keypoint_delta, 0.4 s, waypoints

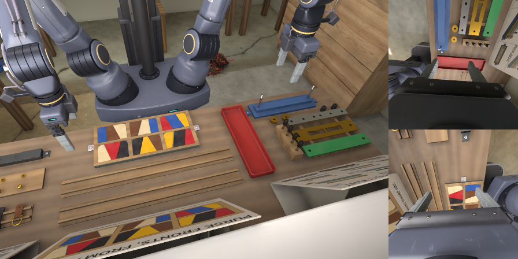R -335 533 430, 1 100 0, -25 0 97, 110. L 292 442 603, 0 100 0, 26 0 -97, 75. Camera 674, 2 77 64, 100 -2 0

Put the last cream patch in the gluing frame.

R472450490498500500499500500 L500500500500500500500500500
